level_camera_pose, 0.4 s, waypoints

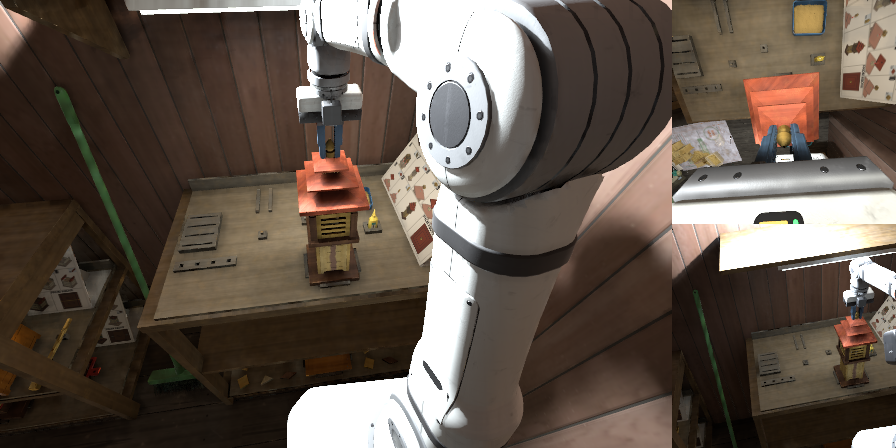R -12 325 514, 0 100 0, 99 0 14, 18. Head -6 46. Camera 722, 0 72 69, 100 0 0
R497581379500600500599500514018 E500500

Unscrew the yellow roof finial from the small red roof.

R497580378500600500599500514013
